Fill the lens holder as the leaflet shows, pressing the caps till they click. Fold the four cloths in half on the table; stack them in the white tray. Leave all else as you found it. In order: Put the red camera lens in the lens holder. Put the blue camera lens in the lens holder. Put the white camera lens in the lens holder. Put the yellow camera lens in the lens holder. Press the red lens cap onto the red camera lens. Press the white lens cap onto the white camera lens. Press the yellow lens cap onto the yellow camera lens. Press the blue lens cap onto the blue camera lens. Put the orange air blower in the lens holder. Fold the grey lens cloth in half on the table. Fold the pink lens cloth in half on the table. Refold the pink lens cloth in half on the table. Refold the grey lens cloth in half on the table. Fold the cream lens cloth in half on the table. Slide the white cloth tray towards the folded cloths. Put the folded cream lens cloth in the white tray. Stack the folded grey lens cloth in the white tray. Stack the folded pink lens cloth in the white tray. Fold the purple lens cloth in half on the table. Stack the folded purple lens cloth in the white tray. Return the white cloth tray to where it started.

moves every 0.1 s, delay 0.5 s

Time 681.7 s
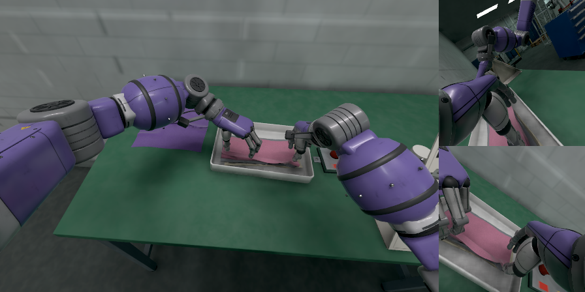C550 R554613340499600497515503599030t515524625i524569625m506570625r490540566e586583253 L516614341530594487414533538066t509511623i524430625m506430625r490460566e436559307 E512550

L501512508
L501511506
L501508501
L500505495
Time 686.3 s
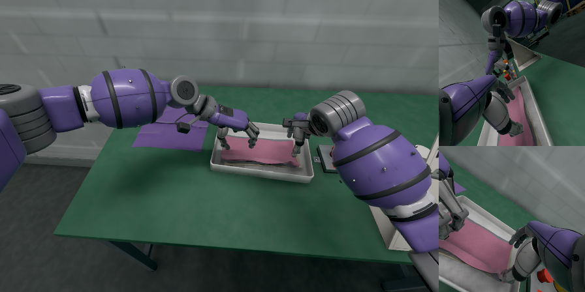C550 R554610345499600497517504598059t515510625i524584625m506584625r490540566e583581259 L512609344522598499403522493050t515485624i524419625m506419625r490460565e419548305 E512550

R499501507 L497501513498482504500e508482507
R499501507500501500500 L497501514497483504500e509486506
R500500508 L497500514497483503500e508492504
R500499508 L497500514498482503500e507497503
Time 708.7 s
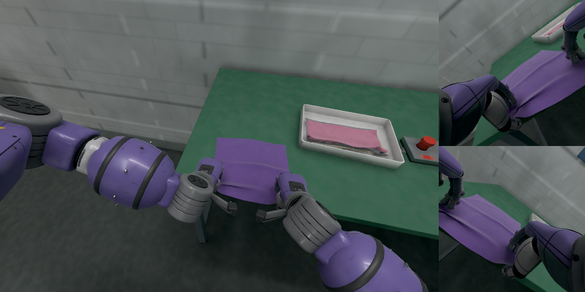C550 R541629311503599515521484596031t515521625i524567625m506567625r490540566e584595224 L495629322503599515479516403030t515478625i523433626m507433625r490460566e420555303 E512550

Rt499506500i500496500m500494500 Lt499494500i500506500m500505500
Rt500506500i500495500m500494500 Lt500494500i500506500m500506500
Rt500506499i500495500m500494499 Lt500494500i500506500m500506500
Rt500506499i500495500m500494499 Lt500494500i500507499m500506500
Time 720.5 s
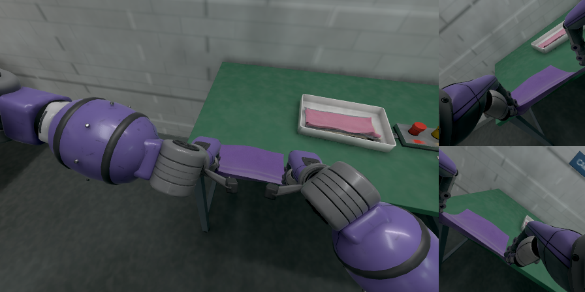C550 R541606310502599510522489597000t516542625i524547625m507548626r489543555e584593234 L493606320503599510479510403000t516455624i525451625m506452626r490457556e414542304 E512550

R499500498 L499499498
R499499497e503498501 L499499497
R500498504 L501497504
R502497513499500500500 L503496513499500501500e502492503
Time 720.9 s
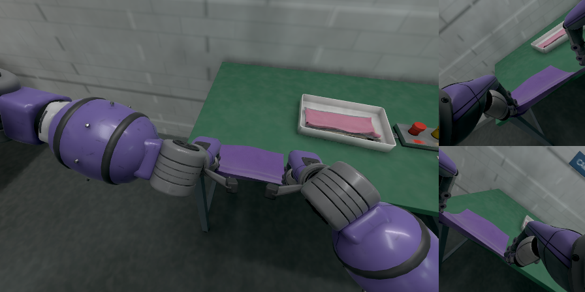C550 R541606310502599510522489597000t516542625i524547625m507548626r489543555e584593234 L493606320503599510479510403000t516455623i525451625m506453625r490457556e414542305 E512550

R502496518498500500500 L503496518e502490503
R503496519498500501500 L503497519498500500500
R503496518 L503497518498500500500
R503496518499499500500 L504497518
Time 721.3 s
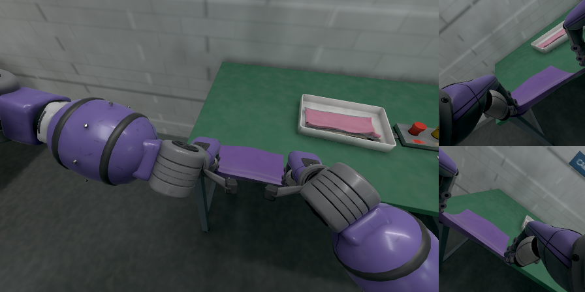C550 R540606310502599511522489597000t516542625i524547625m507548626r489543555e585592235 L493606319503599510479510403000t516455623i525451626m506453625r490457556e414542305 E512550

R504499518498500500500 L504499519498500500500
R504502519497500501500 L504503520497500501500
R503504520497500501500 L504505520497500501500
R503504521497500501500 L503505520497500500500e506496504
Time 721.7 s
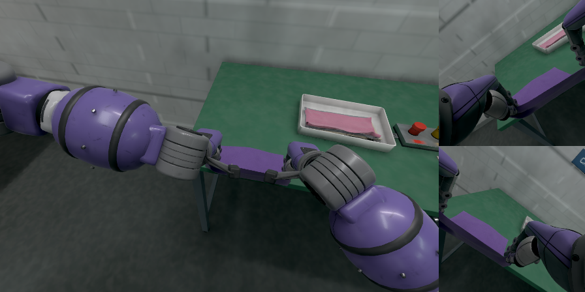C550 R542604318501600508522492597000t515542624i524547625m507548626r489543555e583591241 L495605327502600507479507403000t516454623i525450626m506453625r490457556e415539305 E512550

R503505521497500500500 L502505519497500500500
R503506520497500500500 L503505519497500501500
R504508519497500501500 L503508518497500501500
R505512517497500501500 L503512516497500501500
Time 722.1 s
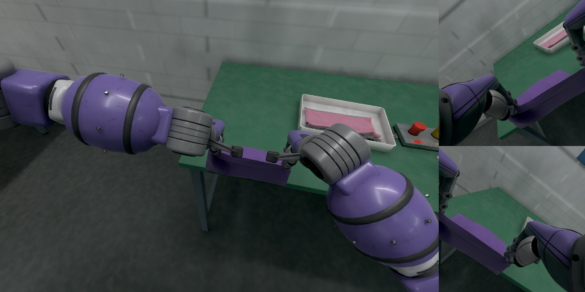C550 R543604325501600504521496598000t515542624i524547625m507548626r489543555e581589247 L496605335501600504479504402000t516454623i525450626m506453625r490457556e417538307 E512550

R504514516497500501500 L503514517497500501500
R503514516497500501500 L503514518497500500500
R503515517497500501500 L503515517496500500500i490524487
R504516517497500501500 L503516517497500501500
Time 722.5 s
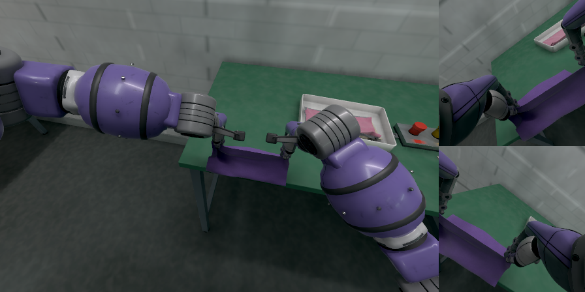C550 R544607334500600499522501598000t515542624i524547625m507549626r489543555e579588253 L498608343500600499479499402000t516454623i525450626m506453625r490457556e420537308 E512550

R503516514497500500500 L503516514498500501500e513504503
R502518511498500500500 L502517510498500501500
R501519510498500500500 L501517508498500500500
R501519510498500501500 L501518508498500500500
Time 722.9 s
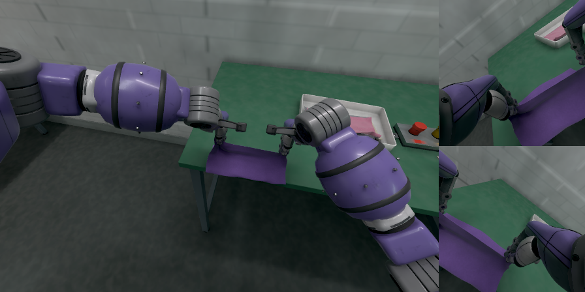C550 R546612340498600494522506597000t515542624i524547625m507549626r489543555e576586257 L499613350499600494479494402000t516454623i525450626m506453625r490457556e425540309 E512550

R502518511498500501500 L501517509498500500500
R502518510 L501516509498500501500
R501511505 L500509506
R501503501500500500500
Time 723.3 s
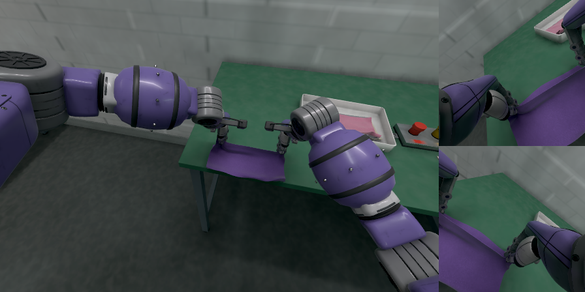C550 R547620346498599490521511597000t515542624i524547625m507549626r489543555e573586260 L500621355497599489479489403000t516454623i526450626m506453625r490457556e430543310 E512550

hold
hold
L500501500
hold
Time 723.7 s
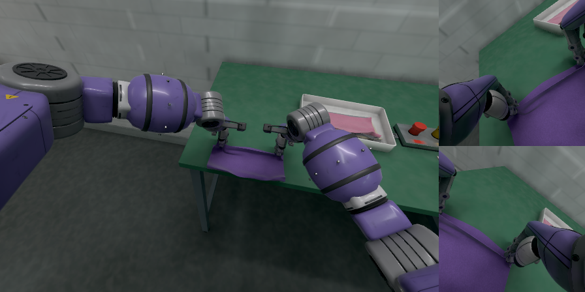C550 R547628350497599487521514597000t515542624i524547625m507549626r489543555e571585263 L500627359497599486479486403000t516454623i526450626m506453625r490457556e434546311 E512550

L500500500
hold
hold
hold
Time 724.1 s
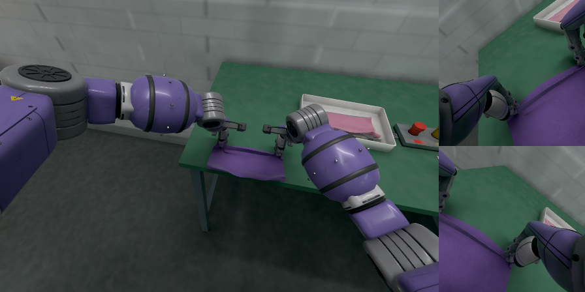C550 R548628350497599487521514597000t515542624i524548625m507549626r489543555e571585263 L500628359497599487479486403000t516454623i526450626m506453625r490457556e434546311 E512550

hold
hold
hold
hold
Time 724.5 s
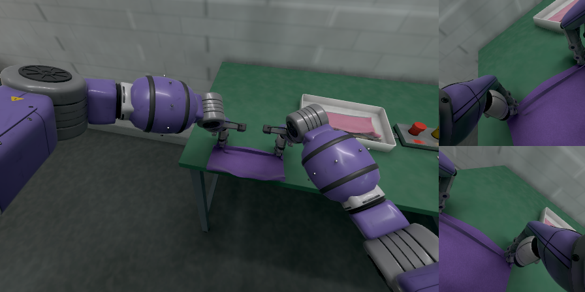C550 R548628350497599487521514597000t515542624i524548625m507549626r489543555e571585263 L500628359497599487479486403000t516454623i526450626m506453625r490457556e434546311 E512550

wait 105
R500500498 L500500499
R499500496 L500500498
R499500495 L500501497
R499500495 L500501497
R500500496 L500501497
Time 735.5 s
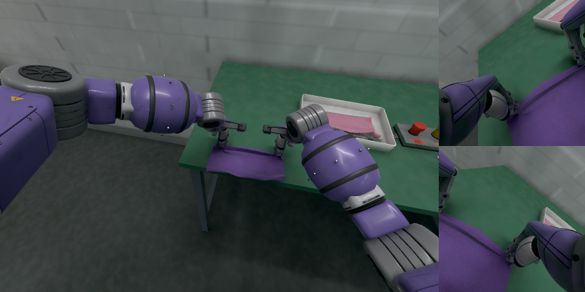C550 R548628350497599487521514597000t516543624i524548625m507549626r489543555e571585263 L500628359497599487479486403000t516454623i526450626m506453625r490457556e434546311 E512550

R500500496 L500500498
hold
hold
hold
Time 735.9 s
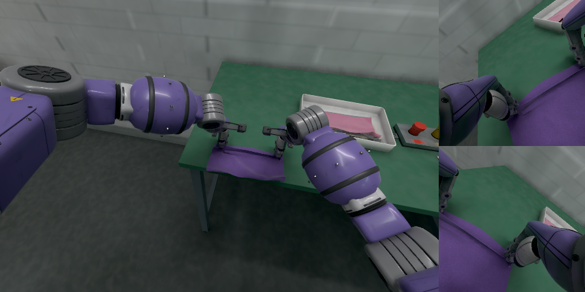C550 R547628348497599487521513597000t516543624i524548625m507549626r489543555e571586261 L500628358497599487479486403000t516454623i526450626m506453625r490457556e433547311 E512550

hold
hold
hold
hold
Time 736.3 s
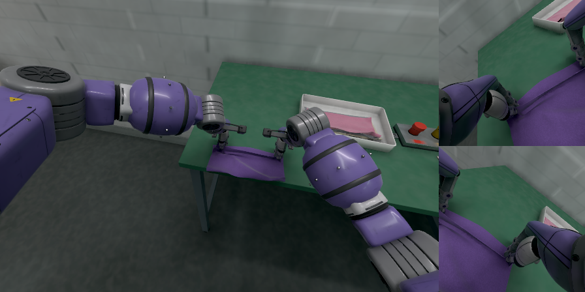C550 R547628347497599487521514597000t516543624i524548625m507549626r489543555e572586260 L500628357497599487479486403000t516454623i526450626m506453625r490457556e433547310 E512550

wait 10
R499493496501500500500e506499498 L499493495
R499485492502500499500 L499485491502500499500
R498482490502500499500 L498482490e489489499
R498483490502500500500 L498483491502500499500e490489500
R498482491502500500500 L498483492502500500500e490490499
R499482490502500499500 L498484489502500500500t505460474e491492499
R498481488503500499500 L498482488503500499500
R497486483502500499500 L496486484503500499500
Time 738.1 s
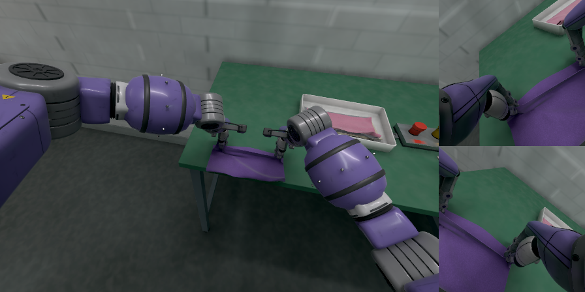C550 R547624345498599489522511597000t516543624i524548625m507549626r489543555e574586259 L500624355498599488479488403000t516454623i526450626m506453625r490457556e430544310 E512550

R497486482503500499500 L495486483503500500500
R497486483503500500500 L495488482503500500500
R497487483503500500500 L496487482504500499500
R496488483503500499500 L496487483504500499500
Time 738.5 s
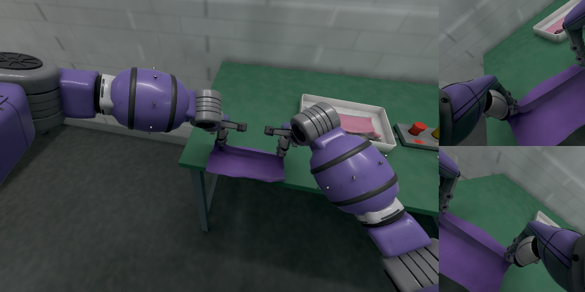C550 R546616341498600493522507597000t516543624i524548625m507549626r489543555e577587256 L499616351498600492479492403000t517454623i526450626m506453625r490457556e425540310 E512550

R496491483503500499500 L496490483503500500500
R496494481503499499500 L495493481503500500500e493497497
R496495481503500499500 L496496480503500499500e493498497
R495496481503500499500 L496496481503500499500
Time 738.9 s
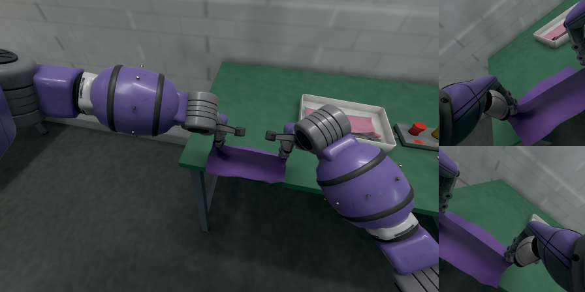C550 R545610334499600498522502598000t516543624i524548625m507549626r489543555e579588251 L497611343500600497479497402000t517454623i526450626m506453625r490457556e420539308 E512550

R495496481502500499500 L496496481502500500500
R496497480502500499500 L497496481502500500500
R496500480502500500500 L497499481502500500500
R496502480502500500500 L496502480502500499500
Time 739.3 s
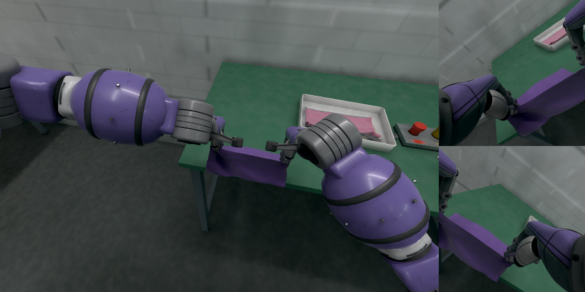C550 R543606326500600503521497598000t516543624i524548625m507549626r489543555e581590246 L496606336501600503479503402000t517454623i526450626m506453625r490457556e416538306 E512550

R495503481502500499500 L496503480502500499500
R495503482502500499500e505501486 L496503481502500500500e499505499
R497501487e505500490 L497502487e501502500
R499500491 L498501492e500501500
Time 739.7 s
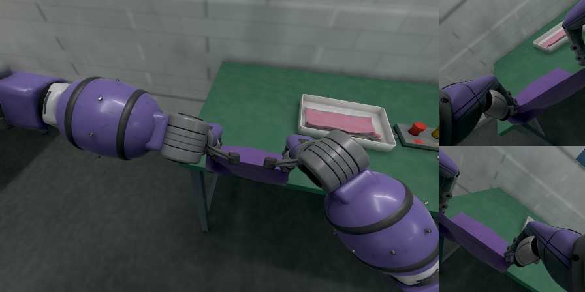C550 R541605318502600507522493597000t516543624i524548625m507549626r489543555e582592240 L494605328502600507479507403000t517454623i526450626m506453625r490457556e414539305 E512550

R499500494 L499501495e500501500
R499500495 L499500496
R499500495 L499500495
R499501494 L499501495
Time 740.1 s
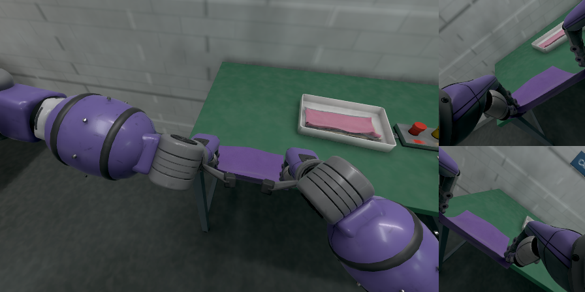C550 R539606310502599510521489597000t516543624i524548625m507549626r489543555e584593235 L492606320502599510479510403000t517454623i526450626m506453625r490457556e414541304 E512550

hold
hold
L500500500
hold
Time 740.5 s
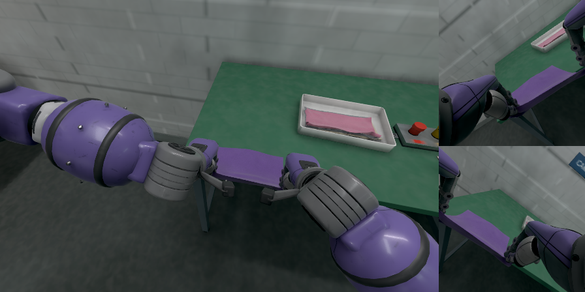C550 R539606307502599510522490597000t516543624i524548625m507549626r489543555e584593234 L492606317502599510479510403000t517454623i526450626m506453625r490457556e413542304 E512550

hold
hold
hold
hold
hold
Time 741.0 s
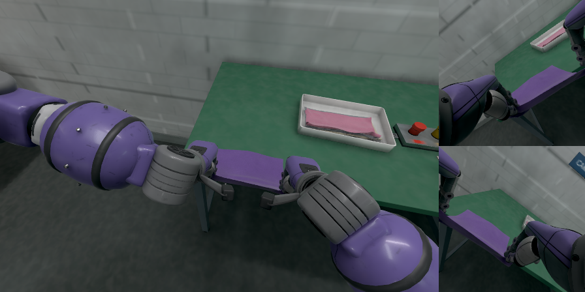C550 R538606306502599510522490597000t516543624i524548625m507549626r489543555e584593233 L492606316502600510478510403000t517455624i526450626m506453625r490457556e413542304 E512550

R501498507 L502498508
R503496515499500500500 L503496516
R503496519 L504496519499500500500
R504496520499500501500 L503496519498500500500
R503496519499500501500 L503495518498500500500e502492502
R504496518498500500500 L503495519e503491503
R504500519498500500500 L504499518498500500500
R504503520498500501500 L505503518497500501500
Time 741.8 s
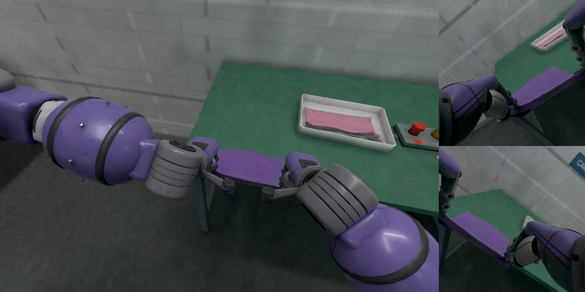C550 R539605310502600509522491597000t516543624i524548625m507549626r489543555e583593237 L492605321502600509478510403000t517455624i526450626m506453625r490457556e414541304 E512550

R504504521497500501500 L505504519497500501500
R505505520497500501500 L504504519497500500500
R505505520497500501500 L504504519497500500500
R505506520498500500500 L503505519497500501500
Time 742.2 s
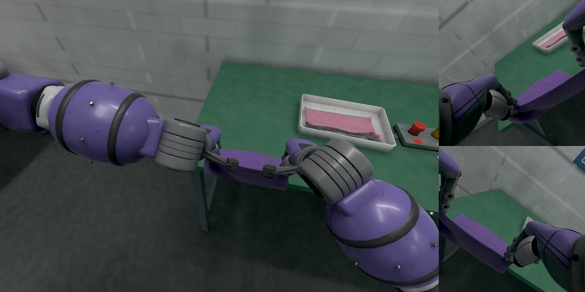C550 R541603318502600506522493597000t516543624i524548625m507549626r489543555e582591244 L494603328502600507478507403000t517455624i526450626m506453625r490457556e415537305 E512550

R504509519497500501500 L503510518497500501500e509499504
R504512517497500501500 L504514517497500500500
R504514517497500501500 L503516518497499500500
R503514516497500500500 L503516517497500501500
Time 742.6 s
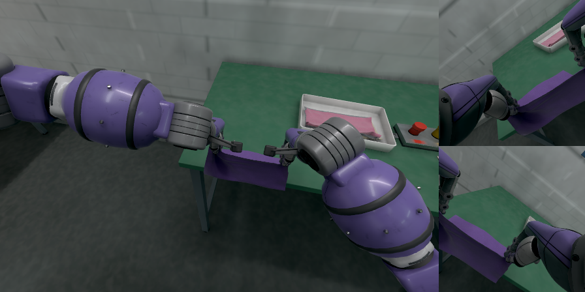C550 R542605326500600502522498598000t516543624i524548625m506549626r489543555e580589249 L496605336501600502478502402000t517455624i526450626m506453625r490457556e417537307 E512550

R503513516497500500500 L503515516497500501500
R503515515497500501500 L503515515496500501500
R503517513497500501500 L502516513
R502519510498500501500e498498505 L502517510498500500500
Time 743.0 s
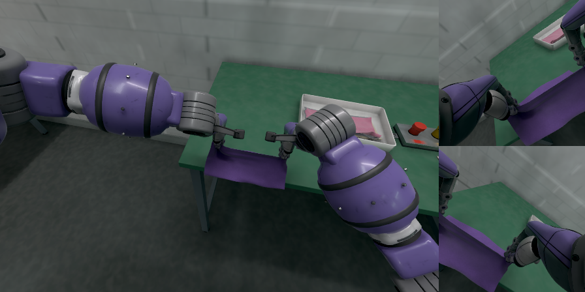C550 R544610334499600497522503598000t516543624i524548625m507549626r489543555e578588254 L497610344500600497478497402000t517454623i526450626m506453625r490457556e421538308 E512550

R503519509498500500500 L501518509498500500500
R504517509498500500500 L502517508498500500500
R502518509498500501500 L501517508498500501500e511506502
R502518508498500501500 L501515508498500501500e511504502
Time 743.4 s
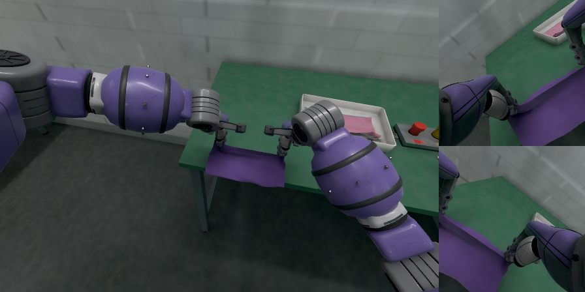C550 R546616341498600492521508597000t516543624i524548625m507549626r489543555e575587257 L499617351498600491479491403000t517454623i526450626m506453625r490457556e426541310 E512550

R501511504 L501509505
R501504501
R500501500
L499500500
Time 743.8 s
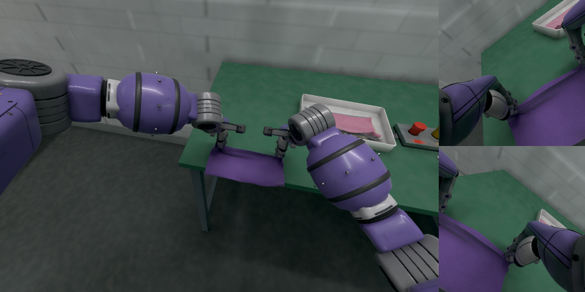C550 R547624345497599488521512597000t516543624i524548625m507549626r489543555e573586260 L500624354498599488479487403000t517454623i526449626m506453625r490457556e431545310 E512550

hold
hold
Rt506542473
hold
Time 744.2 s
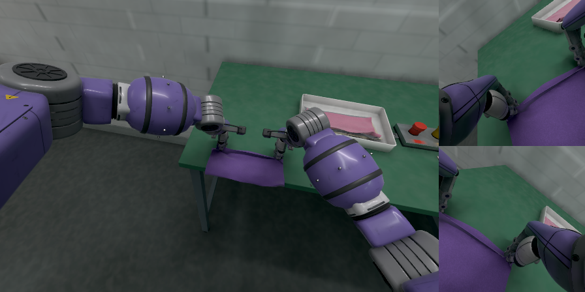C550 R547628347497599486521514597000t516544624i524548625m507549627r489543555e572586260 L500628356497599486478486403000t517454623i526449626m506453625r490457556e432546311 E512550

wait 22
Rt505538477i493481490m497479485r500500501 Lt504464478i491522489m498517488r500500501
R500501500t502519490i497494496m499493492r501499505 L500501500t501483491i496508496m499504495r500502504
Rt499494499i500508500m500509498r501498508 Lt499507499i499493499m500488499r500503507
Rt499484501i501513501m500514499r500500507 L500501500t498516501i498487500m501483501r500501506
Rt498481502i499515500m499514500r500499506 L501501501t498520502i498486499m501482502r500501506
Lt498516502i499490500r500500504
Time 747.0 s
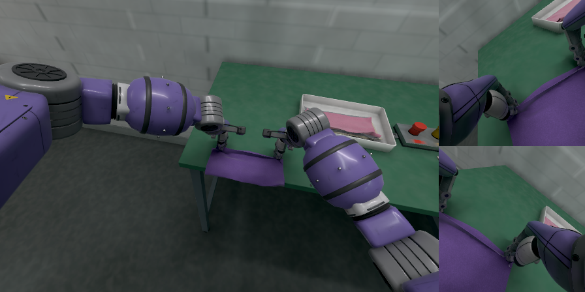C550 R547628347497599487521514597000t516544624i524549625m507550627r489543556e572586260 L500628356497599486479486403000t517454623i526449626m506453625r490457556e432546310 E512550

R500500501t500495500i499504499m500502500 Lt500505501i500497500m500497500
Rt501500500i500499500 L500500501i500501500m500501500
R501500503 L501500504t500498500m500502500r500500501
R501500505t500501500 L501500506
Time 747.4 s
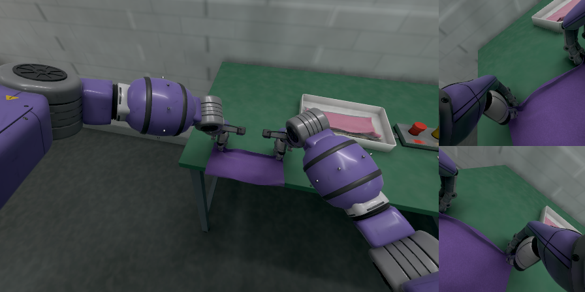C550 R547628347497599487521514597014t515533624i525561626m506562625r490542564e572586260 L500628356497599486479486403013t515466624i524438626m506438625r490459563e433546310 E512550

R501500507 L501500507
R501500507 L501500507
R502500506 L501500507
R502499506 L501500507
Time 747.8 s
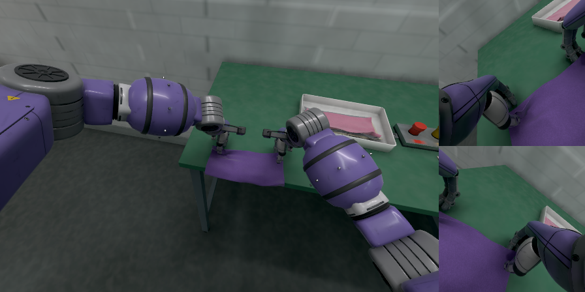C550 R547628347497599487521514597021t515529624i524565626m506565625r490540566e572586261 L500628357497599486479486403021t515471625i524435625m506435625r490460566e433546311 E512550

R502499506 L501500507
R501499506 L501499507
R501494505 L501494505
R501488504 L501488504
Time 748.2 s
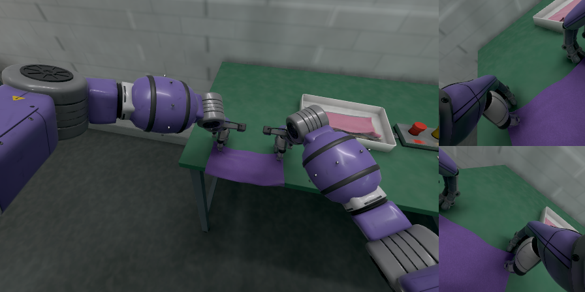C550 R548628350497599487521514597020t515529624i524564626m506565625r490540566e571585263 L501628360497599486479486403021t515471624i524435625m506435626r490460566e435546311 E512550

R501485503 L501484503
R501485503 L501485502
R500491502 L500491502
R500497500
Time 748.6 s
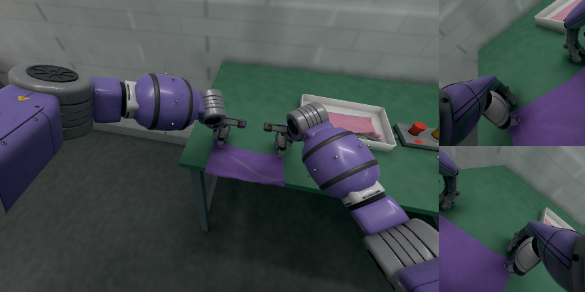C550 R548627352497599487521514597020t515529624i524564626m506565625r490540566e571583265 L501627362497599486479486403021t515471624i524435625m506435626r490460566e436546311 E512550

hold
hold
R498502498499500500500 L501501499502506499500e497497500
R495504495497500500500 L501502498503512498500
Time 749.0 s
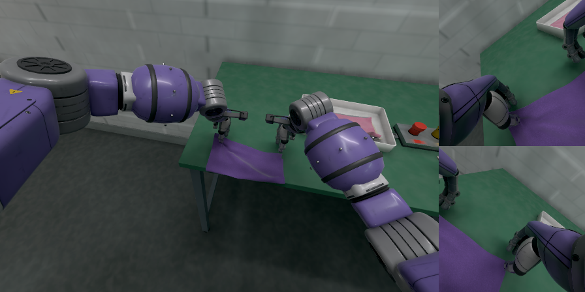C550 R549622354497599487521514597020t515529624i524564626m506565625r490540566e571582266 L501622364497599486479486403021t515471624i524435625m506435626r490460566e435544312 E512550

R494504494496500501500 L501502498504514498500
R494504494496500501500 L502501497504514498500
R495503494497500501500 L502501497504514498500
R495503494497500501500 L502502498504515498500
R494503494496500500500 L502502498505515498500
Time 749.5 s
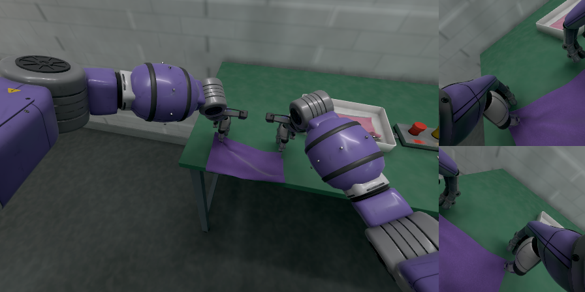C550 R548622353497599486521515597020t515529624i524564626m506565625r490540566e571582266 L501622363497599488473488405021t515471624i524435625m506435626r490460566e434543311 E512550

R494503494496500500500 L501502498505515497500
R496503496 L500502498504514497500
R499504499499500501500 L500502498503514497500
R500504500499500501500 L501501498502514496500e497493500
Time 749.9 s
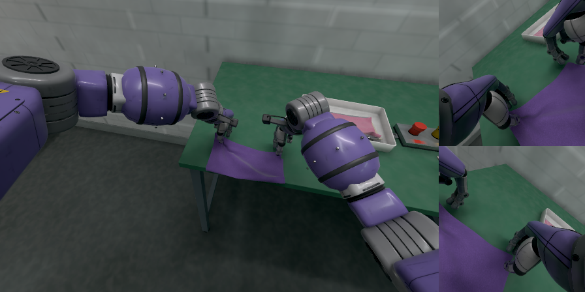C550 R546623350495598481521520596020t515529624i524564626m506565625r490540566e570582266 L502623363498600495453494412021t515471624i524435625m506435626r490460566e430543310 E512550

R500504500499500500500 L501501498502515496500
R499504500499500500500 L500501498503515496500
R499504500498500500500 L500502497503514496500
R499504500 L500502498503514497500
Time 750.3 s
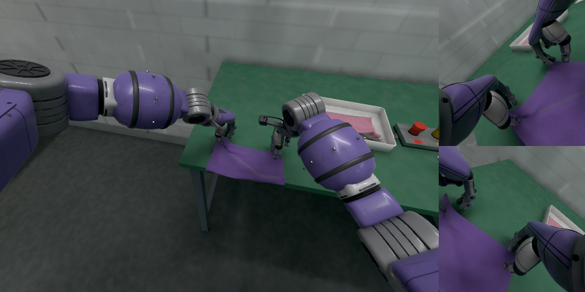C550 R544625348495597476521524595020t515529624i524564626m506565625r490540566e569583267 L503624362501600502435502424020t515471624i524435625m506435626r490460566e427544309 E512550

R500504500 L500502498503514497500
R500504499 L500501498502514497500
R500504499 L499501498501513497500
R500504500 L500501498501513497500
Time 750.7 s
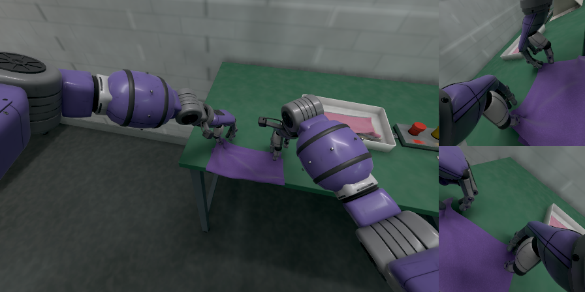C550 R544627348494597475521526594020t515529624i524564626m506565625r490540566e568583267 L503624361508600505420509441020t515471624i524435625m506435625r490460566e426541310 E512550

R501504500 L500501498502513497500
R500503501 L500501498502513497500
R500503500 L500501498501512497500
R500502500499500500500 L501501498500507497500
